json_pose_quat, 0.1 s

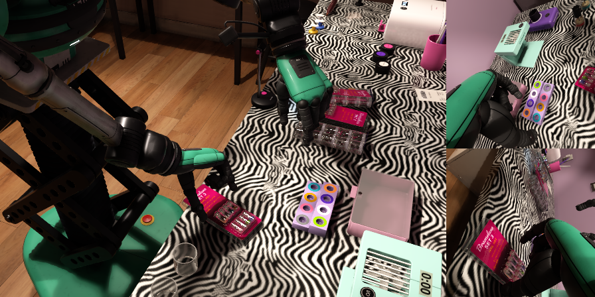R 455 -122 43, 49 -9 -87, 29 95 7, 50, tips 15 2 125, 15 90 126, 6 44 73, -10 40 65, -22 39 59. L 562 -8 154, 4 2 -100, -74 67 -2, 37, tips 15 -10 125, 15 -81 126, 6 -43 74, -10 -40 66, -21 -39 59. Camera 658 -595 614, -28 70 -66, 93 37 0
{"right": {"position": [0.455, -0.122, 0.043], "rotation": [0.258, 0.152, 0.954, -0.006], "gripper": 0.050, "thumb": [0.015, 0.002, 0.125], "index": [0.015, 0.090, 0.126], "middle": [0.006, 0.044, 0.073], "ring": [-0.010, 0.040, 0.065], "little": [-0.022, 0.039, 0.059]}, "left": {"position": [0.562, -0.008, 0.154], "rotation": [0.023, -0.407, 0.913, -0.001], "gripper": 0.037, "thumb": [0.015, -0.010, 0.125], "index": [0.015, -0.081, 0.126], "middle": [0.006, -0.043, 0.074], "ring": [-0.010, -0.040, 0.066], "little": [-0.021, -0.039, 0.059]}}

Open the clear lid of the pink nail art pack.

{"right": {"position": [0.441, -0.113, 0.035], "rotation": [0.256, 0.148, 0.954, -0.038], "gripper": 0.055, "thumb": [0.015, -0.001, 0.124], "index": [0.015, 0.095, 0.125], "middle": [0.006, 0.044, 0.074], "ring": [-0.010, 0.040, 0.066]}, "left": {"position": [0.555, -0.027, 0.145], "rotation": [0.022, -0.330, 0.944, -0.002], "gripper": 0.042, "thumb": [0.015, -0.007, 0.124], "index": [0.015, -0.086, 0.125], "middle": [0.006, -0.044, 0.074], "little": [-0.021, -0.039, 0.060]}}
